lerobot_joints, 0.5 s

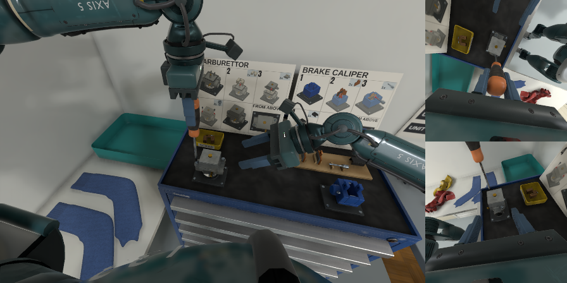R joints 67 40 -75 105 -73 47 -42, 433 15 125, -3 83 -56, 100 3 0, 66. L joints 115 40 -97 107 -69 93 -13, 415 147 235, 1 0 -100, -98 -18 -1, 29. Torso joints 500. Base. Head 15 44. Camera 109 21 472, 69 18 -70, 25 -97 0
{"right_j1.pos": 67.4, "right_j2.pos": 40.2, "right_j3.pos": -75.1, "right_j4.pos": 105.5, "right_j5.pos": -72.7, "right_j6.pos": 47.2, "right_j7.pos": -42.1, "right_grip.pos": 60, "left_j1.pos": 115.4, "left_j2.pos": 40.3, "left_j3.pos": -97.3, "left_j4.pos": 107.5, "left_j5.pos": -69.2, "left_j6.pos": 92.8, "left_j7.pos": -13.4, "left_grip.pos": 27, "t1.pos": 500.0, "forward.pos": 0.0, "left.pos": 0.0, "turn_left.pos": 0.0, "pan.pos": 14.5, "tilt.pos": 44.1}

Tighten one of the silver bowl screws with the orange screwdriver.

{"right_j1.pos": 67.3, "right_j2.pos": 40.2, "right_j3.pos": -75.1, "right_j4.pos": 105.4, "right_j5.pos": -72.8, "right_j6.pos": 47.1, "right_j7.pos": -42.1, "right_grip.pos": 60, "left_j1.pos": 118.9, "left_j2.pos": 40.0, "left_j3.pos": -102.0, "left_j4.pos": 108.4, "left_j5.pos": -68.1, "left_j6.pos": 89.6, "left_j7.pos": 35.3, "left_grip.pos": 0, "t1.pos": 500.3, "forward.pos": -0.1, "left.pos": -0.1, "turn_left.pos": 0.0, "pan.pos": 14.6, "tilt.pos": 44.1}
